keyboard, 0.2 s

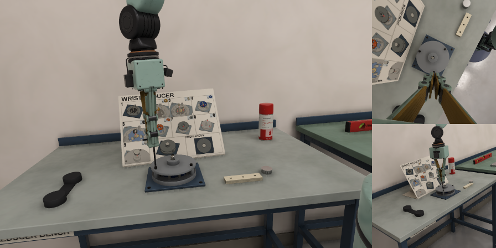R -119 214 673, 0 100 0, 38 0 -92, 4. Base. Camera 367, -2 25 97, 100 6 0

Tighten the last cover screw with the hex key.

> f2 q9 x4
